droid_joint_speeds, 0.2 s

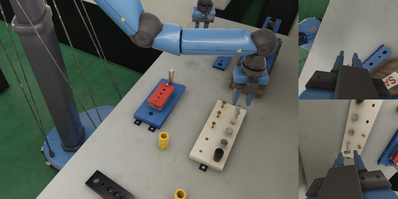R joints 12 35 62 0 -97 83, 624 -333 144, 0 0 -100, -100 10 0, 34. L joints -7 22 72 0 -94 92, 566 154 82, 0 1 -100, 100 -10 0, 29. Torso joints 799. Base. Camera 312 -934 789, 1 69 -73, 100 -1 0

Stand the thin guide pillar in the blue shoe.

[0.00, 0.03, -0.43, 0.00, 0.40, 0.00, 0.64, 0.00, 0.00, -0.01, 0.00, 0.00, 0.00, 0.69, 0.000, 0.000, 0.000, 0.00]
